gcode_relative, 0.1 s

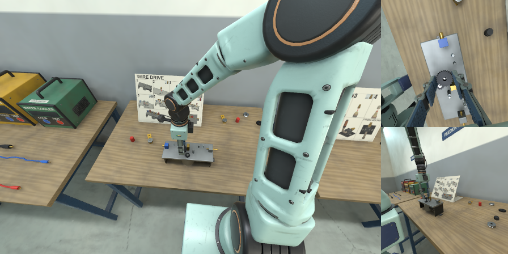R 344 217 130, 0 0 -100, 100 2 0, 39. Base. Camera -3 143 692, 64 6 -76, 10 -100 0

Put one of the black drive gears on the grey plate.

G91 G1 X0.1 Y-0.2 Z-2.2 A0.0 B0.0 C0.0 S30.1
